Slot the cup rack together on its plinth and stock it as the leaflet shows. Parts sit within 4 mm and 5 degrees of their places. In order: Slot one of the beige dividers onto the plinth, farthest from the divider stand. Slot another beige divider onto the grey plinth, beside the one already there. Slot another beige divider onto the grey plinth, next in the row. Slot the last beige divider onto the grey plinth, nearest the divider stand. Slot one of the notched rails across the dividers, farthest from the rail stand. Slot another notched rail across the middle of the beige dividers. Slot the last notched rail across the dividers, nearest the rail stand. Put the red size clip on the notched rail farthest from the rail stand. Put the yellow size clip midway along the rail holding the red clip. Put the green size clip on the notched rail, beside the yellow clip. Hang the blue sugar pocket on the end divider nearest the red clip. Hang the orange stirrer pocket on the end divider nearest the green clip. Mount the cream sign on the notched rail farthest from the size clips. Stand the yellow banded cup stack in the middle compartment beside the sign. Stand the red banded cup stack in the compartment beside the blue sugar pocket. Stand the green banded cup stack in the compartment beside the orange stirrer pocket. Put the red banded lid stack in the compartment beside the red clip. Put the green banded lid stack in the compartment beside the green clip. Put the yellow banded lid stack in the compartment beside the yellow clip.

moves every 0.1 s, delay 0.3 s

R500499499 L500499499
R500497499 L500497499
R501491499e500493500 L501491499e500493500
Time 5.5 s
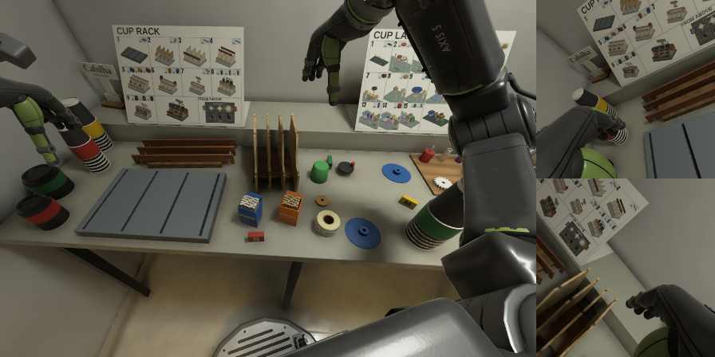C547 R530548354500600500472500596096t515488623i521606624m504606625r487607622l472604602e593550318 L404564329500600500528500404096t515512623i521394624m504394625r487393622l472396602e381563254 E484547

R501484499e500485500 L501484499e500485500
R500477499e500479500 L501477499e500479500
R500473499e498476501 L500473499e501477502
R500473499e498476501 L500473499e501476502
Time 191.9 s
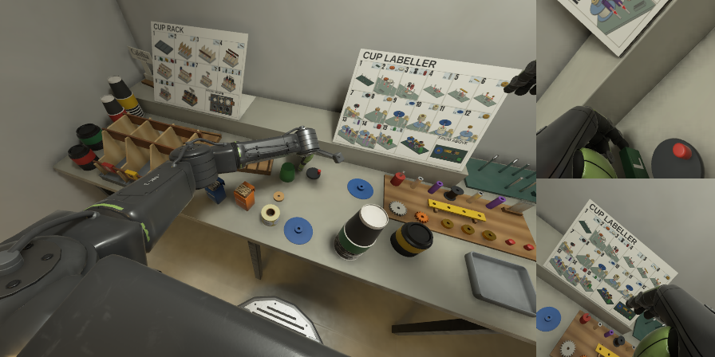C552 R599545315500600500534500594096t515488623i521606624m504606625r487607622l472604602e628547249 L536647378487599505461500408024t515480624i515426625m506456574r490460566l479461559e462588322 E520552

Lt500493499i501507499m500500498r500500498l500500498
Lt501489498i502511498m500500497r500500497
Lm500500497l501500497
Lt501487497i501512497m500500497r500500497
L499497500m500500497r500500497l501499497
L499494500m500500497r500500497e500494503
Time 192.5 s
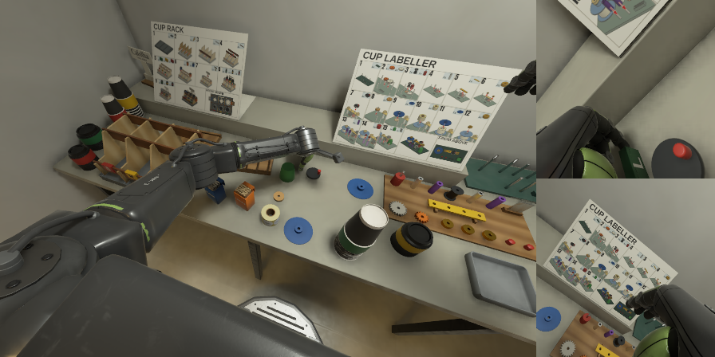C552 R599545315500600500534500594096t515488623i521606624m504606625r487607622l472604602e628547249 L536646378487599505461500408021t515478625i515428625m506456572r490460564l479461558e462588322 E520552

L499487500m500500497r500500497l500500498
L499480500m500500497r500500497l500500498
L500474499
L499469499m500500497r500499498l500499498
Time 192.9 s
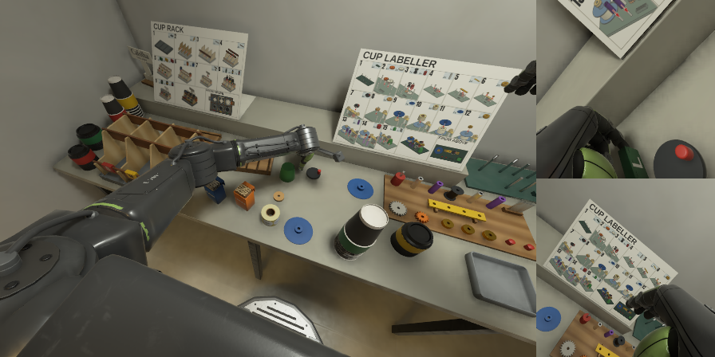C552 R599545315500600500534500594096t515488623i521606624m504606625r487607622l472604602e628547249 L536646378487599505461500408020t515477624i515429625m506456568r490460561l479460555e462587323 E520552

L498467499500501500500
L497466499
L492468497500502500500t501489498m500499499r499499499l500499499
L487470494500505500500
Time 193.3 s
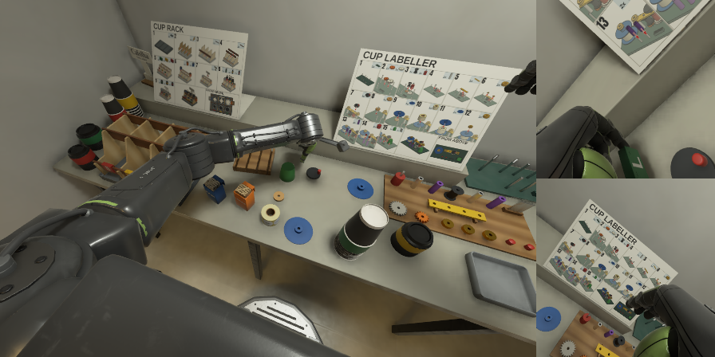C552 R599545315500600500534500594096t515488623i521606624m504606625r487607622l472604602e628547249 L536633379488599506461500408020t515477624i515429625m506456564r491459558l479460552e461583325 E520552

L478475489500509500500e471489504
L469481485500512500500r500499499
L462488483499514500500
L459492482499516500500
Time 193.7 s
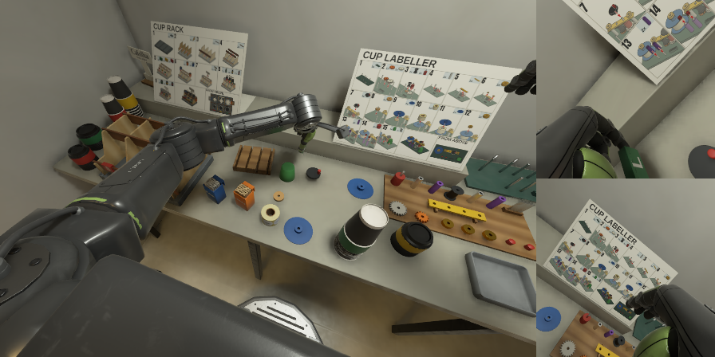C552 R599545315500600500534500594096t515488623i521606624m504606625r487607622l472604602e628547249 L533621377488599507456501410020t515477624i515429625m506455563r490459557l479459551e456578327 E520552

L458493481499517500500
L458493480499517500500
L458494480499517500500
L458494481499517500500
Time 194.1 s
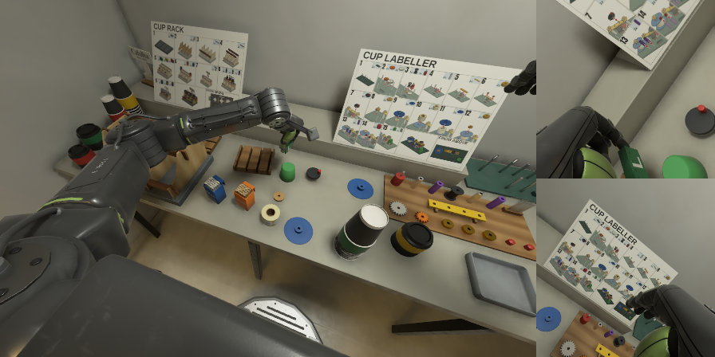C552 R599545315500600500534500594096t515488623i521606624m504606625r487607622l472604602e628547249 L517616370489599509438501422020t515477624i515429625m506455563r490458556l478458551e436575326 E520552

L458494481500517500500e454485477
L458494480500517500500
L459494480499516500500
L459493481499516500500
